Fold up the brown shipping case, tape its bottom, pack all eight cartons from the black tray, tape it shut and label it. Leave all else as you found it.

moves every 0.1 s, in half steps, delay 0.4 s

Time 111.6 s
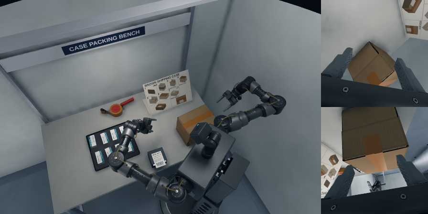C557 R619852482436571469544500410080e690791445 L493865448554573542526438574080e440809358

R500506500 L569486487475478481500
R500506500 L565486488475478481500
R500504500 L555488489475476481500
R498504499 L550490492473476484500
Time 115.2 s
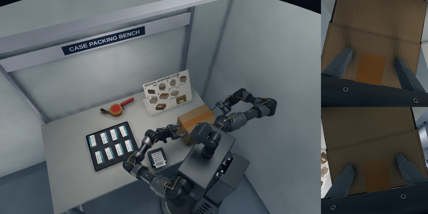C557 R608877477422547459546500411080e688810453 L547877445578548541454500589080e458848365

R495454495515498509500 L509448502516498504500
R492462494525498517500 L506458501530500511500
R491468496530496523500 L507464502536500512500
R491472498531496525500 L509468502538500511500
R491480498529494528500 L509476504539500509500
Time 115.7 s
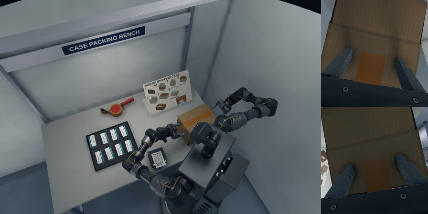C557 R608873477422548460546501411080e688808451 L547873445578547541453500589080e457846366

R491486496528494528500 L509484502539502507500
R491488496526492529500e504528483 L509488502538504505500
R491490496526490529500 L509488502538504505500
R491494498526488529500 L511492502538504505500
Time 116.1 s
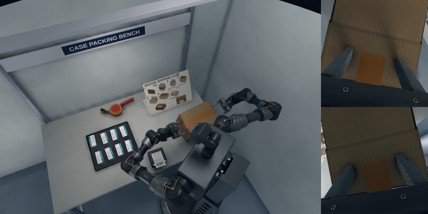C557 R608866478416544467546524414080e691808443 L547866445574544552454476586080e455846363

R489498498526488529500 L510496500538506505500
R489502497526486529500 L510500500538508505500
R489504497524484529500 L510504500538508505500
R489506497524484529500 L510504500536510506500e513526485
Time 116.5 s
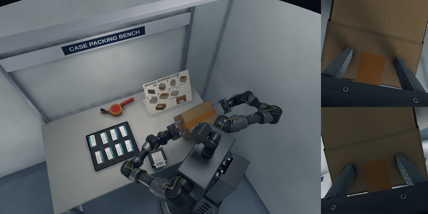C557 R607863478409530471542551425080e692813439 L547863445573531561459449575080e455854356

R489506498525484527500 L511504502534510506500e510518489
R488506501525482527500 L511504502535510508500e509514494
R488506501525482525500 L511506502535510508500
R487508499527482524500 L509508502533510510500
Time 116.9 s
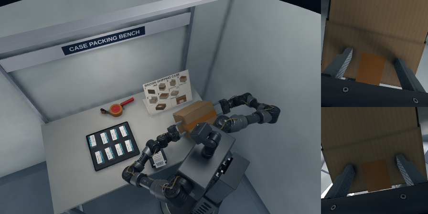C557 R606864478407518467536569437080e691815443 L548864444575519564464431563080e457860352

R489508497528482522500 L508510500534510512500
R489510498528484522500 L510508500534508514500
R489512498530484521500 L510510500533508517500
R489512498530486521500 L510510500533506517500
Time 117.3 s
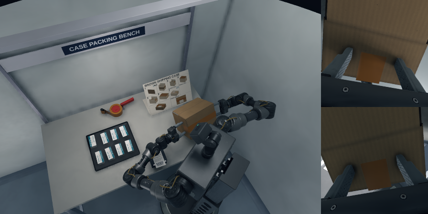C557 R606865479409507459527585454080e687815452 L548865444578508562472415546080e458863349

R490512500530488521500 L510512500533504519500
R490512500532490521500 L510510500532502521500
R490510500532490521500 L510510500532500521500
R490510500532492521500 L508510498532498521500
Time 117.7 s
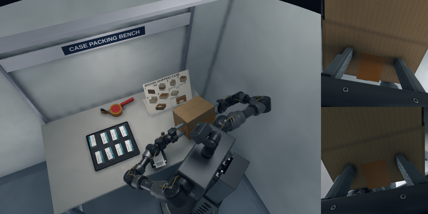C557 R605867480414501449516595474080e682813463 L549867444581502558484405525080e458864349

R490508500532492521500 L508508498532498523500
R490508500532492523500 L508508498532500523500
R490510500532490521500 L508508500530504523500
R490510502531488519500 L508508500529506524500
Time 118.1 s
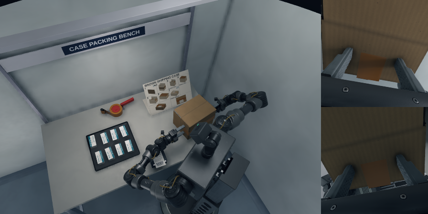C557 R604870481418500443502600497080e677812471 L549870443582500557498400503080e458864349

R492508500531486519500 L506506501527506524500
R492508500533484519500 L508506498527508526500
R492508500533484517500 L508508498525510527500e488468526
R492510500530484513500 L506508501521510526500
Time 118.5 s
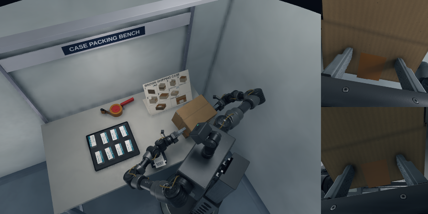C557 R603872482422501438484596521080e672810478 L549873442582501557516404479080e458863349

R492510500528486512500 L506508501518508524500
R492512500525486510500 L506510501516508523500
R493512498525488510500 L506510501516508523500
R493512496525488510500 L504508501516508523500
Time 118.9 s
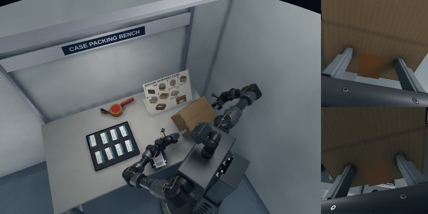C557 R603874483427505431471588538080e666807484 L550874442584505554529412462080e456859352

R493512496527488510500 L506510501517508527500
R493512498531486511500e481488515 L506512501517508529500
R493512498536486512500e487488507 L506512501518510533500
R493514498536486512500 L506512501519508535500
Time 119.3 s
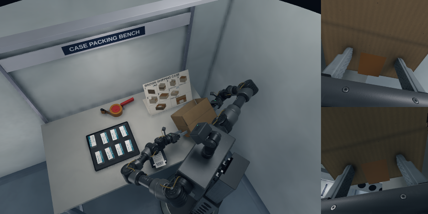C557 R602876484434514426458575551080e659802490 L550877441586513550541425449080e453852356

R495516497536488512500 L507512502519506535500
R495516497536490512500 L509514502518506533500
R493516498536492514500 L507514502521504534500
R493518496535494516500 L507516502521504534500
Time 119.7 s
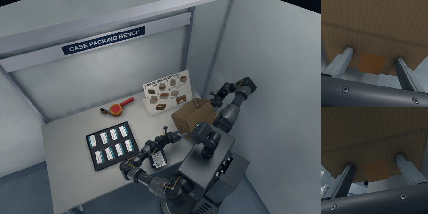C557 R602879484439526425448558562080e656800492 L549879441585525547552442438080e452845360

R493520496533496519500 L507518502522502532500
R495518495533498519500 L507516502524502531500
R494518493534498521500 L507518502526500531500
R494520493532498523500 L505518503528500528500e509500512
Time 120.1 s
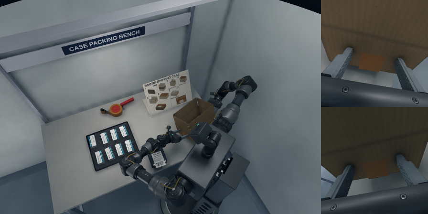C557 R602882485441538429440539570080e657796491 L550882440580537548560461430080e451840363

R492538494523500517500 L505536503521500519500
R493562496 L503558505
R493560496501500504500 L505558505502500501500
R493538496 L505538503
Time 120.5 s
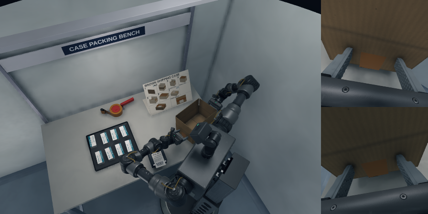C557 R602887485436547439435509575080e659793489 L550887440570547555565491425080e452838366

R494520493 L507518502
R494516491 L508514500
R494510493 L506510501
hold
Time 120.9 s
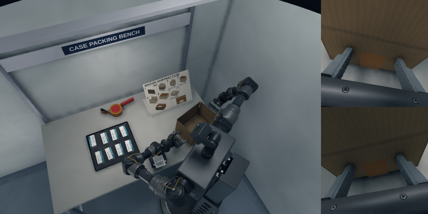C557 R602896485433547442435500576080e658800490 L549896440567547558565500424080e454844365

hold
hold
R503498503 L500504500
R515482513 L495500497
